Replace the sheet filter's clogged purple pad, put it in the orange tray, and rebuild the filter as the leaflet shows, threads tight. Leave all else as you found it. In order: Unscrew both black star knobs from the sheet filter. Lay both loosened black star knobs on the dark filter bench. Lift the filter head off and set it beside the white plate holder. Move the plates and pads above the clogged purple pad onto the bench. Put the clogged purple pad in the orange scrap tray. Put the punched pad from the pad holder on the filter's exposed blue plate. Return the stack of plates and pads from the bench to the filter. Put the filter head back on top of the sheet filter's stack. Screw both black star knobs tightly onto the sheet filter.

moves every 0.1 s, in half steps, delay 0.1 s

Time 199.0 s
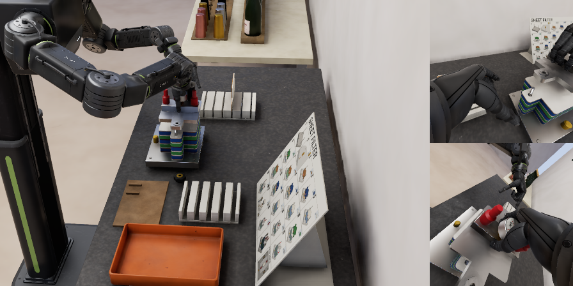C533 R468716637501600499508500600030t516521606i521564606m503564604r490575602l477577591e427659554 L470724686494577436400500510059t512510603i513413605m505464563r492466556l482468550e384707752

R528500392e461498459
R529508386e460502462
R528514384e463506467
R529516386e469506475
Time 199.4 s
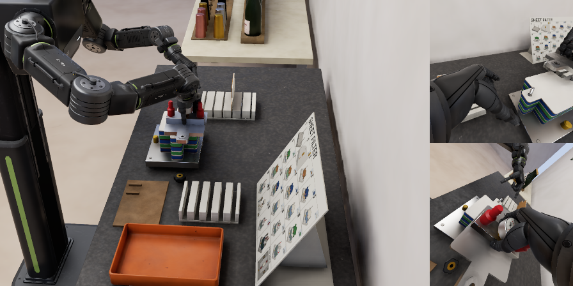C533 R473717618501600499507501600030t516521606i521564606m503564604r490575602l477577591e420658547 L470724686494577436400500510059t512510603i513413605m505464563r492466556l482468550e384707752

R531516385e474504480
R531516385e482506487
R529514386e486508491
R528514387e491510496
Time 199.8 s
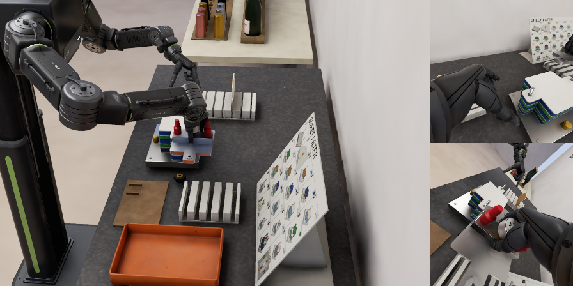C533 R479721599501600500507500600030t516521606i521564606m503564604r490575602l477577591e415660543 L470724686494577436400500510059t512510603i513413605m505464563r492466556l482468550e384707752

R528516389e498510501
R527522394e506512508
R522538412e513520516
R516554435e519528524
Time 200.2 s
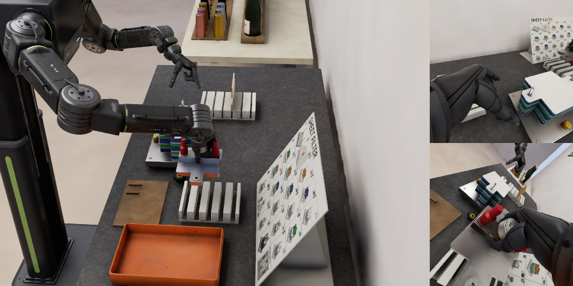C533 R484726580501600500507500600030t516521606i521564606m503564604r490575602l477577591e414662543 L469724686494577436400500510059t512510603i513413605m505464563r492466556l482468550e384707752

R509568464e519536528
R502572486e522536529
R498566496e516532528
R496554500e515528524
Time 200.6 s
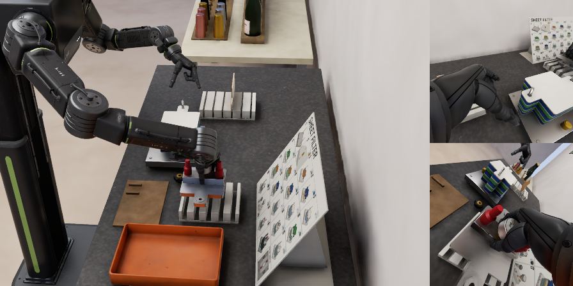C533 R486738573501600500507500600030t516521606i521564606m503564604r490575602l477577591e417667547 L470724686494577436400500510059t512510603i513413605m505464563r492466556l482468550e384707752

R496538502e513522520
R495526503e510516515
R496518505e506514512
R496514502e506514512
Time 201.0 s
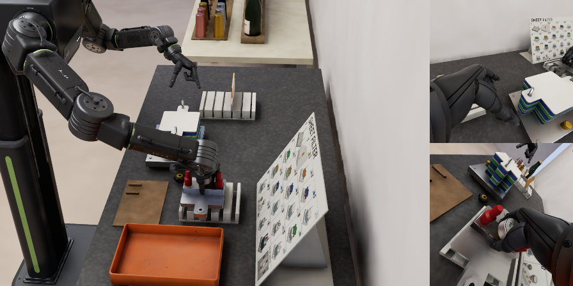C533 R486746573501600499507501600030t516521606i521564606m503564604r490575602l477577591e418672550 L470724686494577436400500510059t512510603i513413605m505464563r492466556l482468550e384707752

R497508504e507508510
R497500504e505504506
Re506500504
hold
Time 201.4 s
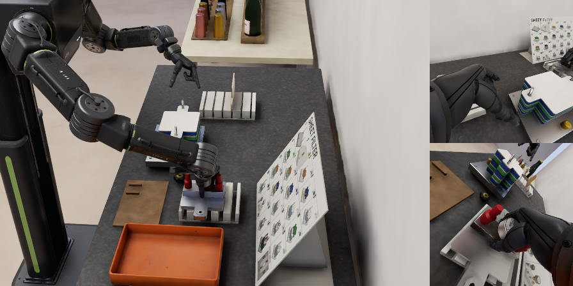C533 R486748573501600499508501600030t516521606i521564606m503564604r490575602l477577591e419673551 L469724686494577436400500510059t512510603i513413605m505464563r492466556l482468550e384707752

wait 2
R496502502t500516496i499492499m500493498
R496498502t500501500i500499500m500499500
R498482501t500499500i500501500m500501500r500501500l500501500
R498460501t500499500i500502500m500502500r500502500l500502499
R500430500t500499500i500503500m500502500r500503500l500503499
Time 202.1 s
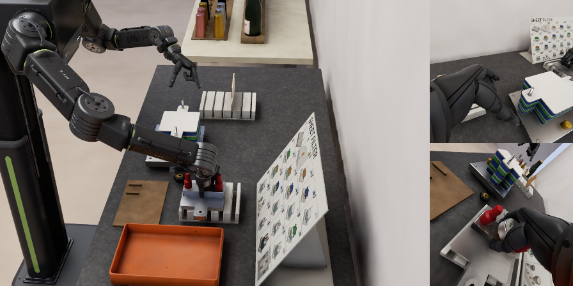C533 R485747573501600499507501600033t515519606i521565606m503564604r490575602l477577591e419673551 L469724686494577436400500510059t512510603i513413605m505464563r492466556l482468550e384707752

R496408502502502499500t500498500i500503500m500503500r500504500l500504499
R488398508500508500500t499489498i499507499m500509500r500508500l499508497e474446457
R480400515500518500500t498485498i497511499m500515501r500511500l500509496e464444451
R468430525501528502500t497486498i497508499m500511501r500507500l500508496
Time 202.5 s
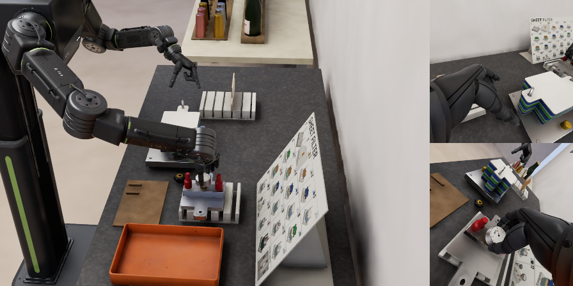C533 R485734573502600499509501600043t516514606i521569606m503569604r490580602l477580590e416666545 L469724686494577436400500510059t512510603i513413605m505464563r492466556l482468550e384707752

R458460533503538501500t498494499i498502499m500505500l500504498
R452482538503542501500t499500500i499498500m501498500r500499500
R451490541503544501500m501496500r500498500l500498501
R452494543503544501500t500502500m500496500r500497500l500497502
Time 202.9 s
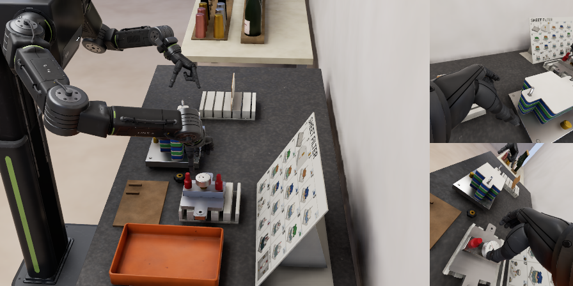C533 R480725578501600498528501596063t513502604i518575605m503579605r490587602l477587586e407660537 L469724686494577436400500510059t512510603i513413605m505464563r492466556l482468550e384707752

R452494543503546501500m500497500r500496500l500497502
R452494543503546501500r500495500l500497502
R452492543503544501500r500495500l500497502
R453494540503542501500r500495500l500496502
